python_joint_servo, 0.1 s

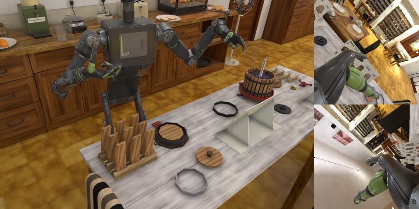R joints 5 38 13 124 -53 34 -72, 431 -235 1280, 17 46 87, 69 58 -44, 96, tips 15 -12 123, 23 106 124, 6 106 125, -10 40 66, -22 39 59. L joints -14 43 80 118 83 -86 76, 312 532 1206, 78 -59 -22, -54 -81 24, 96, tips 15 12 123, 23 -106 124, 6 -106 125, -10 -40 66, -22 -39 59. Torso joints 465. Base. Camera 1362 -444 1679, -75 36 -55, 41 91 4
right.servo_j([0.094, 0.669, 0.231, 2.160, -0.928, 0.595, -1.251])
right.gripper.move(0.096)
right.move_thumb(0.015, -0.012, 0.123)
right.move_index(0.023, 0.106, 0.124)
right.move_middle(0.006, 0.106, 0.125)
right.move_ring(-0.010, 0.040, 0.066)
right.move_little(-0.022, 0.039, 0.059)
left.servo_j([-0.245, 0.754, 1.403, 2.066, 1.449, -1.497, 1.328])
left.gripper.move(0.096)
left.move_thumb(0.015, 0.012, 0.123)
left.move_index(0.023, -0.106, 0.124)
left.move_middle(0.006, -0.106, 0.125)
left.move_ring(-0.010, -0.040, 0.066)
left.move_little(-0.022, -0.039, 0.059)
torso.move(0.465)
base.move(0.000, 0.000, 0.000)

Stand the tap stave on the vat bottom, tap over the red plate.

right.servo_j([0.144, 0.687, 0.025, 2.145, -0.803, 0.407, -1.068])
right.move_middle(0.005, 0.106, 0.125)
right.move_little(-0.021, 0.039, 0.060)
left.servo_j([-0.245, 0.753, 1.403, 2.065, 1.449, -1.497, 1.326])
left.move_middle(0.005, -0.106, 0.125)
left.move_little(-0.021, -0.039, 0.060)
